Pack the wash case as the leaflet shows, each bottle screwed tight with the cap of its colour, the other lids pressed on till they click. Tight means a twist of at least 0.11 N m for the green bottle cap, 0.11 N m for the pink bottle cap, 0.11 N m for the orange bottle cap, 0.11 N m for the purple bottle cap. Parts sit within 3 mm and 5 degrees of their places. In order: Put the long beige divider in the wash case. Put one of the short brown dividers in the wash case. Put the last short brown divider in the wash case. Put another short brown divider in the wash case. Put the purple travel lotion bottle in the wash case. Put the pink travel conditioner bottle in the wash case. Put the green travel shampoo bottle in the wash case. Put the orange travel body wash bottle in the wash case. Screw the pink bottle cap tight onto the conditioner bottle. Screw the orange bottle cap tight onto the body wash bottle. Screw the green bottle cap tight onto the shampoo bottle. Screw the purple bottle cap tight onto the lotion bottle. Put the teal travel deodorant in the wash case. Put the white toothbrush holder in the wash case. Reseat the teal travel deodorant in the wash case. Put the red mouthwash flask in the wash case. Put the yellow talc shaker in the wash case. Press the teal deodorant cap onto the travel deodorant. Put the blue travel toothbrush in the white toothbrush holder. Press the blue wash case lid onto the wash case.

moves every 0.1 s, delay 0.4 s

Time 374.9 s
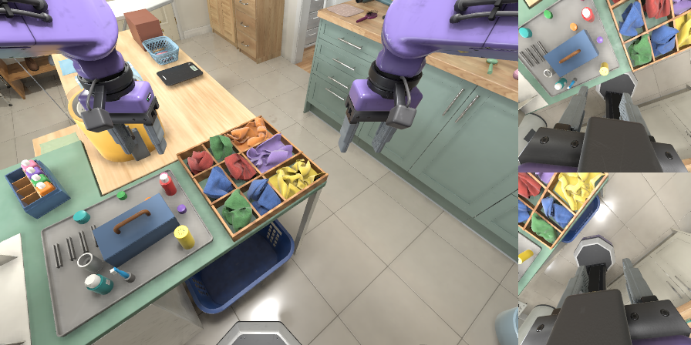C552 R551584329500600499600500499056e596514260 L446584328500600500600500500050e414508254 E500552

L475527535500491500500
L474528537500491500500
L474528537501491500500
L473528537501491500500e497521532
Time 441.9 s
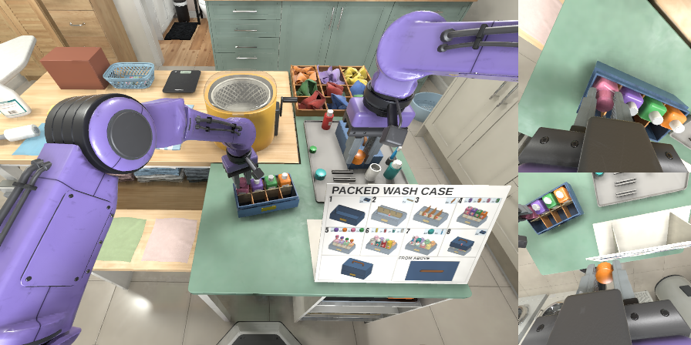C552 R552591328501600500600499499026e597515261 L488656359500600500591500541027e455549302 E500552

L499502499499518500500
L499502499500517500500
L499502499500517500500
L499502499500517500500
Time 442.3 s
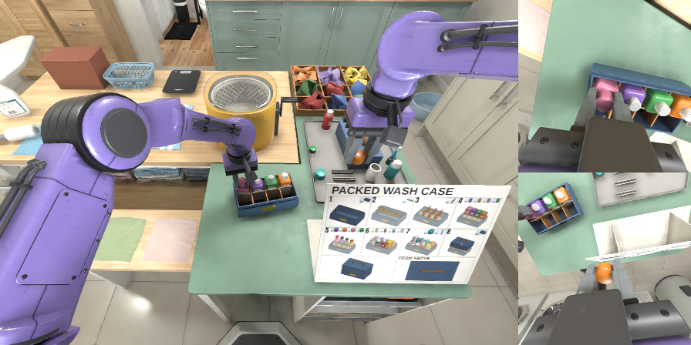C552 R552591328501600500600499499026e597515261 L488656358500600501598500521027e453550302 E500552

L499503499499518500500
L499503499499518500500
L499502499499518500500
L499502499500518500500
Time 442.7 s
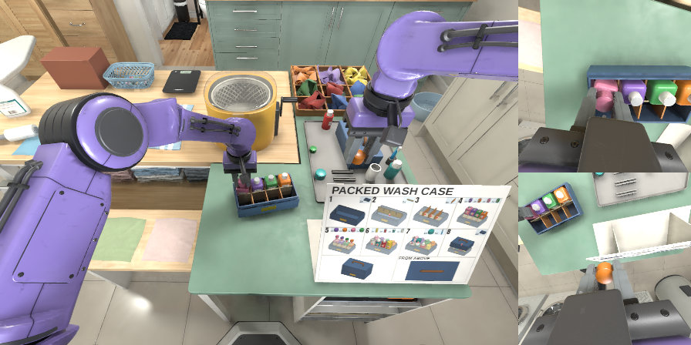C552 R552591328501600500600499499026e597515261 L488656358500600501600500500027e451550302 E500552

L499503499500518500500
L498502499500518500500
L498502499499517500500
L498503499499517500500
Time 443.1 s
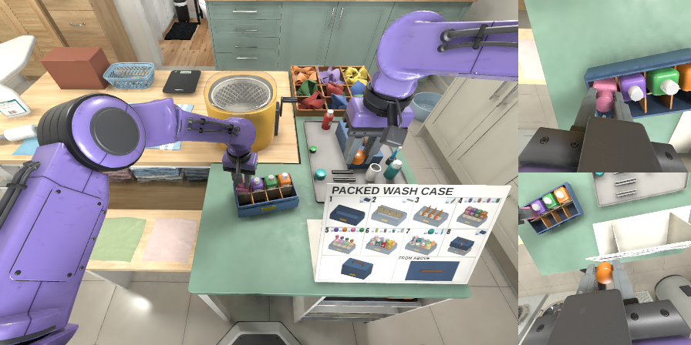C552 R552591328501600500600499499026e597515261 L488656359500600500598500479027e450551303 E500552

L498503499499518500500
L498502499500518500500
L498502499500518500500
L498503499500517501500
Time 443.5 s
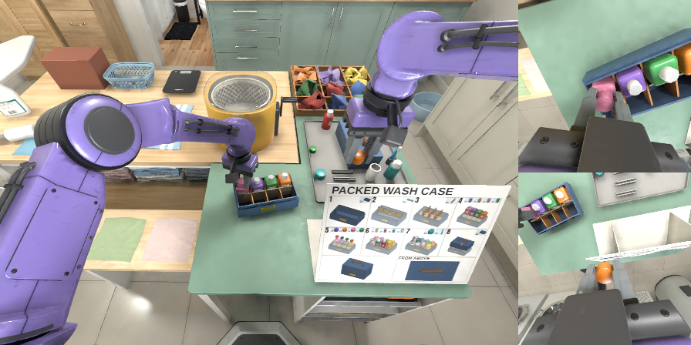C552 R552591328501600500600499499026e597515261 L488656359500600500591500459027e448552303 E500552

L498503499499518501500
L498503499499518501500
L498502499499518500500
L498502499500518500500
